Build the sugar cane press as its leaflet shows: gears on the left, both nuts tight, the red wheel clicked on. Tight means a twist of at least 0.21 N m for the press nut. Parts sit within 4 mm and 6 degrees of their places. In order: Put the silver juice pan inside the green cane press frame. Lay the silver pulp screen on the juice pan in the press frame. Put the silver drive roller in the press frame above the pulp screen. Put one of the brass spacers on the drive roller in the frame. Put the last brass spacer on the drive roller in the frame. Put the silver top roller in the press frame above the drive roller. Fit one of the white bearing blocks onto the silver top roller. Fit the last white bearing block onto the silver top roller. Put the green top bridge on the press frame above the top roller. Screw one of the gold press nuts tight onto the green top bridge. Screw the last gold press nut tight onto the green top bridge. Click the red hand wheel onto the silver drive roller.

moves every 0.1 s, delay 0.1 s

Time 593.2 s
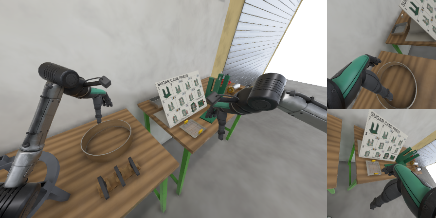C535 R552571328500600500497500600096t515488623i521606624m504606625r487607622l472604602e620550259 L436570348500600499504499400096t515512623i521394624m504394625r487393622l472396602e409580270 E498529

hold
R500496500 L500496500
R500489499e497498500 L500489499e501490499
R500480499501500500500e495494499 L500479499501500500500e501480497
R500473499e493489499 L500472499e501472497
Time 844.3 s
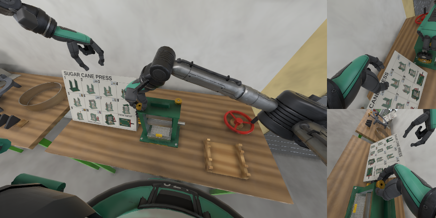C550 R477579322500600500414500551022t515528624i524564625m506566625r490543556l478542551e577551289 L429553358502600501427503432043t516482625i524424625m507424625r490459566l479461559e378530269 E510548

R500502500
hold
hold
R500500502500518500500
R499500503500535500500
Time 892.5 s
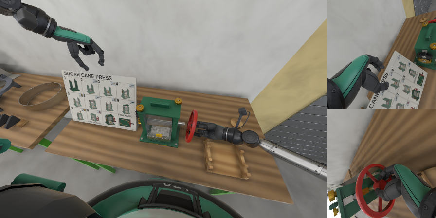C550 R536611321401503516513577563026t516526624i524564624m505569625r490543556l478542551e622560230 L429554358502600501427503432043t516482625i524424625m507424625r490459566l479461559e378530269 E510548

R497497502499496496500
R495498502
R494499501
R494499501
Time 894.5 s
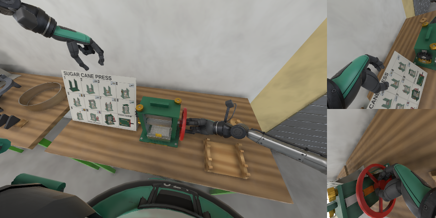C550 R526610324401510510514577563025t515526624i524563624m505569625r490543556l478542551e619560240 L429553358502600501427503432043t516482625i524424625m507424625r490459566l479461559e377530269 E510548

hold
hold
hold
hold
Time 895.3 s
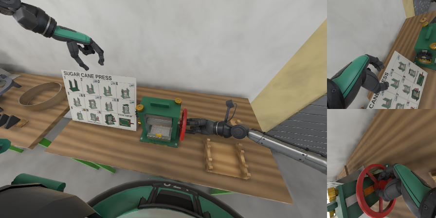C550 R527610324401510510514577563025t515526624i523563624m505569625r490543556l478542551e620560239 L429553358502600501427503432043t516482625i524424625m507424625r490459566l479461559e378530269 E510548

hold
hold
hold
Rt501515496i500495499m500490496
Rt500502500i500499500m500498500
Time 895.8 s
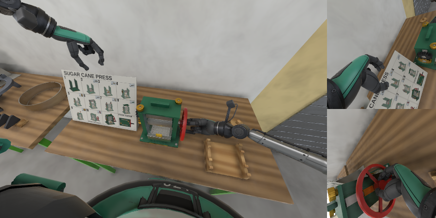C550 R528610323401510510514577563026t515526624i523564625m505570625r490543556l478542551e620560239 L429553358503600501427503432043t516482625i524424625m507424625r490459566l479461559e378530269 E510548

Rt500499500i500501500m500501500
Rt500499500i499502500m500501500
Rt500499500i499502500m500502500
Rt500498500i500502500m500502500
Rt500492500i500509500m500507500r500498502l500499502
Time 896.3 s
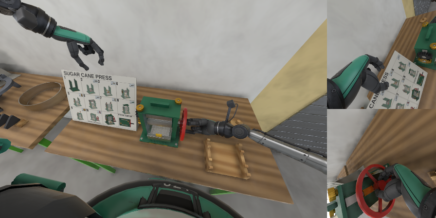C550 R528610323401510510514577563031t515523624i523566625m505572625r490543556l478542551e620560238 L429553358503600501427503432043t516482625i524424625m507424625r490459566l479461559e378530269 E510548

Rt500488500i501514500m501511500r500499504l500499503
Rt500490500m501508500r500498507l501498506
Rt500495500i501508500l500500504
Rr500500504l500500502
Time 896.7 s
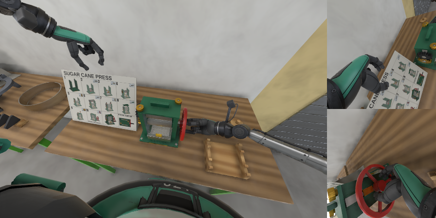C550 R528610323401510510514577563053t515513624i524579625m506582626r490541561l478540555e620560238 L429553358502600501427503432043t516482625i524424625m507424625r490459566l479461559e378530269 E510548

Rr500500502l500500502
Rr500500502
R499500500
Rr500500502l500500502
R500500500r500499501
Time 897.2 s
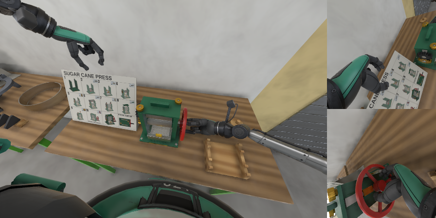C550 R528610323401510510514577563054t515512624i524581625m506582626r490541565l478540558e620560238 L429553358502600501427503432043t516482625i524424625m507424625r490459566l479461559e378530269 E510548

R502500500r500499501
R506499499l501499501
R509499499
R511498499
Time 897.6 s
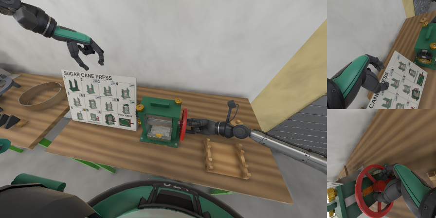C550 R529610323401510510514577563054t515512624i524581625m506582626r490540566l478539559e620560238 L429553358503600501427503432043t516482625i524424625m507424625r490459566l479461559e378530269 E510548

R515498499
R525497497
R535493496
R539485496
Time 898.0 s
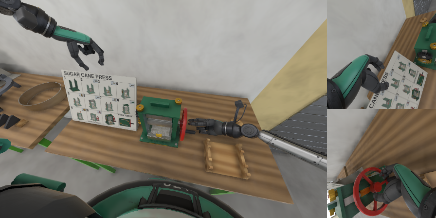C550 R537609322401510510514577563054t515512624i524581625m506582626r490540566l479539560e622558234 L429553358503600501427503432043t516482625i524424625m507424625r490459566l479461559e378530269 E510548

R537476497
R531467497
R524461497
R520458497500500500500
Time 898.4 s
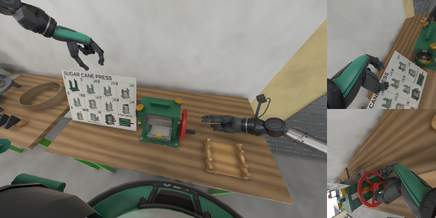C550 R551599321401510510514577563054t515512624i524581625m506582626r490540566l479539560e626550226 L429553358503600501427503432043t516482625i524424625m507424625r490459566l479461559e378530269 E510548

R518459497
R517464498
R512473498
R507485499
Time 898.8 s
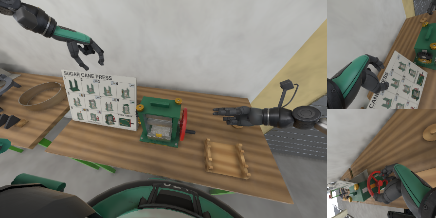C550 R558583319401510510515577563054t515512624i524581625m506582626r490540566l479539560e628539221 L429553358503600501427503432043t516482625i524424625m507424625r490459566l479461559e378530269 E510548

hold
hold
hold
hold
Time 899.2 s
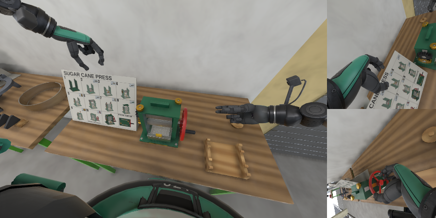C550 R559581319401510510514576563054t515512624i524581625m506582626r490540566l479539560e628537219 L429553358502600501427503432043t516482625i524424625m507424625r490459566l479461559e378530269 E510548

hold
hold
hold
hold
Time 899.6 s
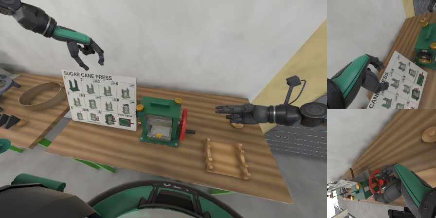C550 R559581319401510510514576563054t515512624i524581625m506582626r490540566l479539560e628537219 L429553358502600501427503432043t516482625i524424625m507424625r490459566l479461559e378530269 E510548

hold
hold
hold
hold
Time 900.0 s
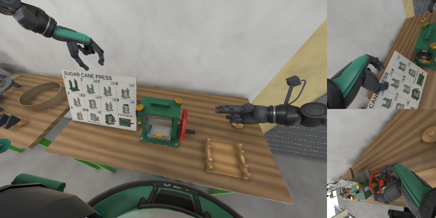C550 R559581319401510510514576563054t515512624i524581625m506582626r490540566l479539560e628537219 L429553358502600501427503432043t516482625i524424625m507424625r490459566l479461559e378530269 E510548

done
